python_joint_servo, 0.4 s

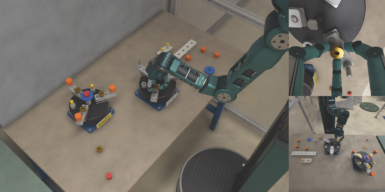R joints -11 11 103 -30 -86 -134, 481 22 138, 0 0 -100, -76 65 0, 33, tips 0 -25 153, 21 12 153, -21 12 153. Torso joints 810. Camera 120 824 1221, 28 -53 -80, -88 -48 1
arm.servo_j([-0.191, 0.190, 1.794, -0.526, -1.509, -2.340])
arm.gripper.move(0.033)
arm.move_thumb(0.000, -0.025, 0.153)
arm.move_index(0.021, 0.012, 0.153)
arm.move_middle(-0.021, 0.012, 0.153)
torso.move(0.810)

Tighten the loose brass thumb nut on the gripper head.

arm.servo_j([-0.171, 0.170, 1.820, -0.447, -1.445, -2.478])
